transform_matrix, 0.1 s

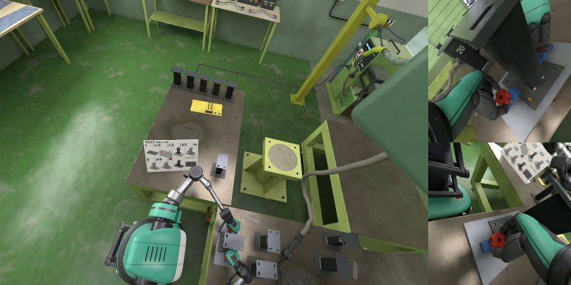R 565 39 67, 0 -1 -100, -62 79 -1, 19, tips 14 22 124, 15 68 125, 7 44 71, -10 40 63, -21 40 57. L 572 214 69, 0 0 -100, -91 42 0, 18, tips 16 -23 124, 16 -68 124, 6 -43 71, -10 -40 63, -21 -40 57. Base. Camera 278 17 1475, 3 54 -84, 98 16 14
right matrix: -0.787 -0.617 0.003 0.565 -0.617 0.787 -0.007 0.039 0.002 -0.008 -1.000 0.067; gripper: 0.019; thumb: 0.014 0.022 0.124; index: 0.015 0.068 0.125; middle: 0.007 0.044 0.071; ring: -0.010 0.040 0.063; little: -0.021 0.040 0.057
left matrix: -0.418 -0.909 -0.002 0.572 -0.909 0.418 0.000 0.214 0.001 0.002 -1.000 0.069; gripper: 0.018; thumb: 0.016 -0.023 0.124; index: 0.016 -0.068 0.124; middle: 0.006 -0.043 0.071; ring: -0.010 -0.040 0.063; little: -0.021 -0.040 0.057
base: 0.000 0.000 0.000

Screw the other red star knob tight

right matrix: -0.962 -0.273 0.006 0.565 -0.273 0.962 -0.001 0.039 -0.005 -0.002 -1.000 0.068; gripper: 0.004; thumb: 0.016 0.035 0.122; index: 0.016 0.059 0.123; middle: 0.007 0.044 0.068; ring: -0.010 0.040 0.061; little: -0.020 0.039 0.055
left matrix: -0.731 -0.682 -0.003 0.572 -0.682 0.731 0.001 0.213 0.001 0.003 -1.000 0.070; gripper: 0.003; thumb: 0.016 -0.037 0.121; index: 0.017 -0.058 0.123; middle: 0.006 -0.043 0.068; ring: -0.010 -0.040 0.060; little: -0.021 -0.040 0.055
